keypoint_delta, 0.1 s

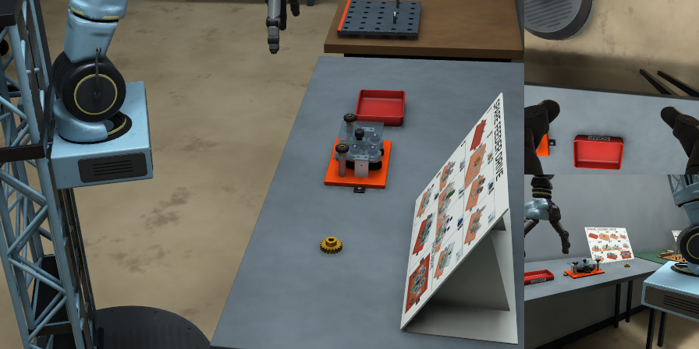R 7 745 2002, 0 100 0, 16 0 99, 129, tips 0 -78 176, 30 125 157, 0 74 178, -30 125 157. Camera 949, -2 50 86, 100 5 0

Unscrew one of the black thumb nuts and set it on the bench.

R517498454448500535550500463t500506500i500500500m500490500r500500500
